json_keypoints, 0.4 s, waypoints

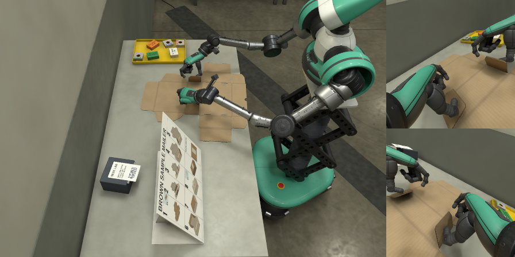R 636 -132 49, 11 38 -92, 95 23 21, 35, tips 15 12 111, 15 82 112, 6 44 74, -10 40 66, -22 39 59. L 645 22 47, 5 -39 -92, -91 36 -21, 35, tips 15 -12 111, 15 -81 113, 6 -44 74, -10 -40 66, -21 -39 60. Base. Camera 618 1160 1208, 0 -63 -77, -100 0 0
{"right": {"points": [622.6, -177.6, 159.6, 609.3, -138.7, 43.4, 661.9, -125.8, 55.0], "thumb": [14.6, 12.2, 111.2], "index": [15.0, 81.5, 112.3], "middle": [6.3, 43.8, 74.2], "ring": [-9.7, 39.8, 66.3], "little": [-21.6, 39.4, 59.2]}, "left": {"points": [639.2, 68.7, 157.0, 620.6, 31.9, 41.0, 670.4, 12.0, 52.3], "thumb": [14.7, -12.5, 111.2], "index": [14.8, -81.0, 112.8], "middle": [6.2, -43.6, 74.2], "ring": [-9.7, -40.0, 65.8], "little": [-21.2, -39.1, 59.6]}, "base": [0.0, 0.0, 0.000]}

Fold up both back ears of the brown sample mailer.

{"right": {"points": [622.1, -156.1, 117.5, 610.4, -112.2, 3.1, 663.5, -102.7, 14.6], "thumb": [16.6, 12.4, 112.1], "index": [15.2, 82.0, 112.3], "middle": [6.1, 43.1, 74.4], "ring": [-9.7, 39.9, 66.1], "little": [-21.5, 39.4, 59.1]}, "left": {"points": [635.7, 46.7, 119.2, 617.6, 5.3, 4.6, 669.2, -11.5, 15.9], "thumb": [16.1, -12.5, 112.1], "index": [14.8, -81.1, 112.8], "middle": [6.5, -43.6, 74.2], "little": [-20.6, -39.1, 58.7]}, "base": [0.0, 0.3, 0.000]}
